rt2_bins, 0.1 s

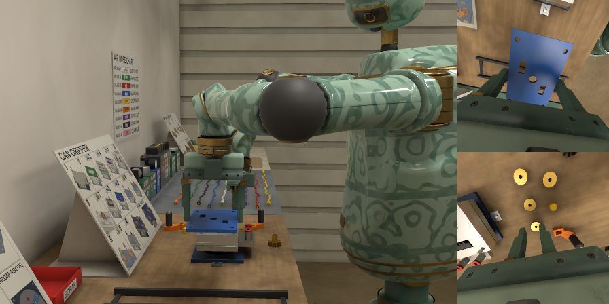R 404 -177 59, 1 0 -100, -5 -100 0, 25. L 427 199 148, 1 2 -100, -100 -4 -1, 92. Base. Camera 324 1140 384, 8 -99 -12, -100 -8 0

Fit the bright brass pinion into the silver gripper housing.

0 114 140 129 127 127 131 197 128 128 128 128 128 128 66 128 128 128
